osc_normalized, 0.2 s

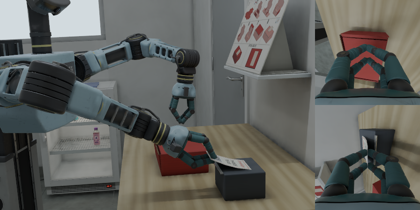R 576 -140 109, 86 19 -47, -46 -10 -88, 0, tips 18 -6 130, 19 6 130, -19 6 131, -19 -6 131. L 467 196 136, -14 -3 -99, 96 26 -14, 0, tips 18 3 129, 19 -6 130, -19 -5 131, -19 4 131. Base. Camera 597 -1108 433, -16 97 -18, 99 15 -5

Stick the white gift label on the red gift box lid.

[0.007, 0.004, 0.215, 0.000, 0.000, 0.000, 1.00, 0.000, 0.000, 0.000, 0.000, 0.000, 0.000, 0.000, 0.000, 0.000, 0.000, 0.000, 0.000, -0.002, -0.001, 0.001, 0.000, 0.000, 0.000, 1.00, 0.000, 0.000, 0.000, 0.000, 0.000, 0.000, 0.000, 0.000, 0.000, 0.000, 0.000, 0.000, 0.000, 0.000, 0.000]
